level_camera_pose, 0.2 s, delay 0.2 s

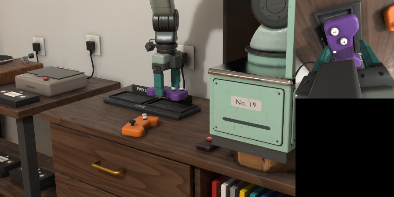R 50 410 1541, 0 100 0, -67 0 -75, 70. Camera 487, -1 27 96, 100 4 0
R512603635500600500433500425070

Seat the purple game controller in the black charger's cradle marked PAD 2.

R515609636500600500434500425060
